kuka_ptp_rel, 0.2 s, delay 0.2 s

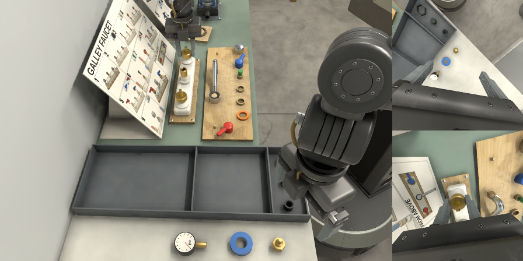R joints 87 51 -96 86 -82 -1 62, 536 -424 79, 0 0 -100, -89 45 0, 35. L joints 111 24 -110 78 -84 21 141, 602 250 239, 0 0 -100, 0 100 0, 110. Torso joints 780. Camera 838 406 761, -22 -58 -78, -90 42 -7

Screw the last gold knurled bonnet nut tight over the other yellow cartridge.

R: PTP_REL {A1 -1.32, A2 0.04, A3 2.21, A4 -0.26, A5 -1.02, A6 -0.97, A7 16.96}
R: GRIP(32.4)
L: PTP_REL {A1 -0.03, A2 -0.08, A3 -0.04, A4 -0.15, A5 0.01, A6 0.03, A7 -0.07}
